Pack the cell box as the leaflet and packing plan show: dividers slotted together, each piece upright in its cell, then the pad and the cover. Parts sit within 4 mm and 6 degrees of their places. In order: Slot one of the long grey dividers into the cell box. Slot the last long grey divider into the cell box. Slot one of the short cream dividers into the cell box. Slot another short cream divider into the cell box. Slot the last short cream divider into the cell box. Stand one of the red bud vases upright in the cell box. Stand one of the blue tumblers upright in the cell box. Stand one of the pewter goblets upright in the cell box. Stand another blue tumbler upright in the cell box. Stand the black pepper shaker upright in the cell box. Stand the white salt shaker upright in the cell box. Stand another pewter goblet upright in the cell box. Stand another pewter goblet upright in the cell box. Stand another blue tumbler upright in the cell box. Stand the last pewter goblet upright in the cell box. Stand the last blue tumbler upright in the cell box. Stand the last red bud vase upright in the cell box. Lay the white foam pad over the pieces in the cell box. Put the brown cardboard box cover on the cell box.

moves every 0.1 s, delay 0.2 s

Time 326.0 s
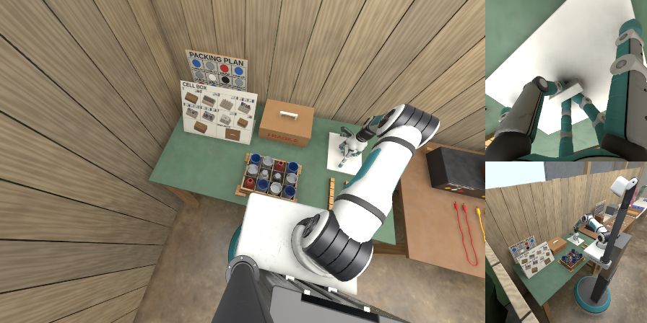C564 R652734377500600499596500474016t500485646i605466636m509513646r491513646l395466636e608598321

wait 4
Ri499500500r506489493l501501501
hold
R499494499
R499488499i496501502m495489493r505489493
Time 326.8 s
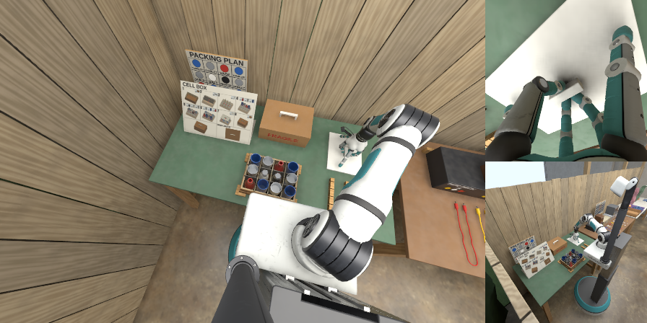C564 R652734377500600499596500474016t500484646i599468640m509513646r491513646l400468640e608598321

R499480499i494502503
R499474499
R499467500i495502503
R498462499i495502502
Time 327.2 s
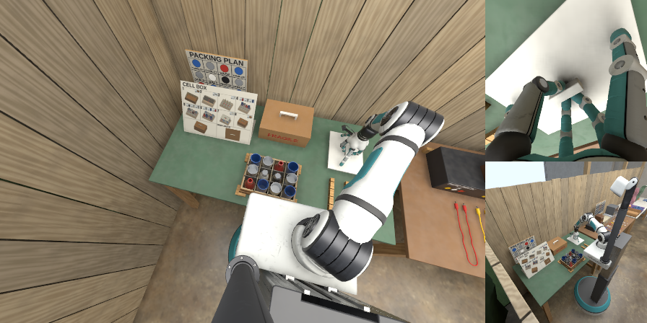C564 R652730376500600499596500474016t500484646i596469642m509513646r491513646l400468640e607594321

R498458499
R496457498
R489462496500498500500
R481470492500495500500
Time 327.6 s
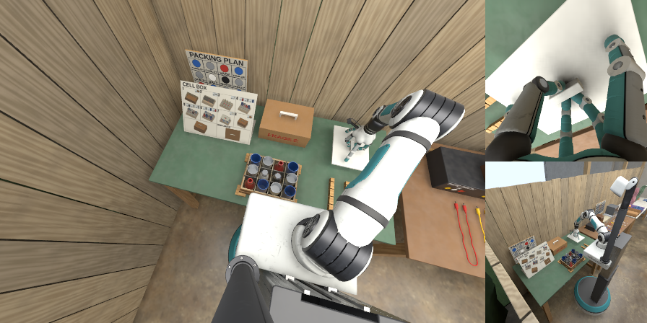C564 R651714376500600500596500474016t500484646i590471645m509513646r491513646l400468640e605582318

R473481489500490500500r504488494
R468490488500485500500
R464496486499483500500
R462497485499483501500m496488494
